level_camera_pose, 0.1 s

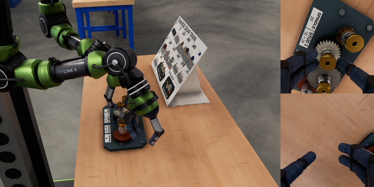R 0 536 614, 0 100 0, -79 0 61, 38, tips 0 -28 145, 12 27 146, -12 27 146. L -91 613 901, 0 100 -1, 88 1 48, 32, tips 0 25 145, 12 -24 147, -12 -24 147. Base. Camera 698, -1 53 85, 100 2 0
R500634404500600500421500561038t500500500i500500500m500500500 L477653475500600499588501548032t500500500i500500500m500500500 B500500500

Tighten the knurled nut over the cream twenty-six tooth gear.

Ri500499500 L477653475500600500570500571032m500499500
